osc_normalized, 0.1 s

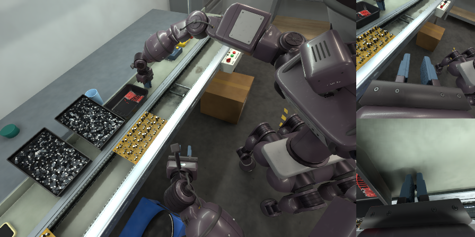R 755 -598 776, 2 -4 -100, -70 -71 1, 9. L 669 -29 919, -30 -88 -36, -94 34 -5, 26. Camera 703 238 1481, -7 -59 -80, -96 25 -10

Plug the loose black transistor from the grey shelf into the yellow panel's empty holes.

[0.002, 0.026, 0.090, -0.010, -0.019, 0.001, 0.99, 0.017, -0.037, -0.010, -0.014, 0.025, 0.027, 0.46]
